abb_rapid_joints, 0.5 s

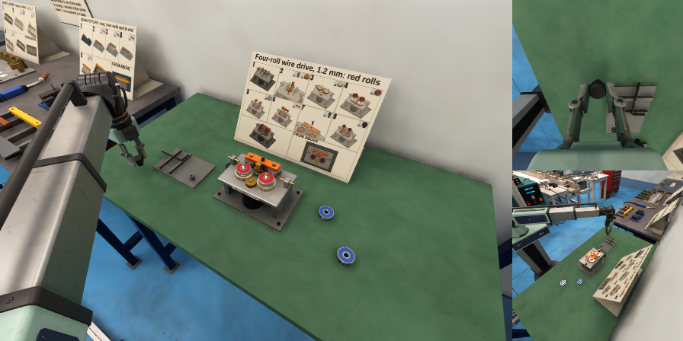R joints -47 90 177 177 0 -90 -43, 601 601 57, 0 1 -100, 100 1 0, 27. Torso joints 650. Base. Camera 343 -3 546, 58 37 -72, 52 -85 -2
MoveAbsJ [-47.4,90.3,176.8,176.9,0.2,-90.0,-43.1], vmax, fine, tool0;
g_MoveTo 27.4;
Set_torso [649.9];
Set_base [0.0,0.0,0.0];

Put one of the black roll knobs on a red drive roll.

MoveAbsJ [-40.0,94.6,148.7,148.7,0.0,-94.5,-84.2], vmax, fine, tool0;
g_MoveTo 23.0;
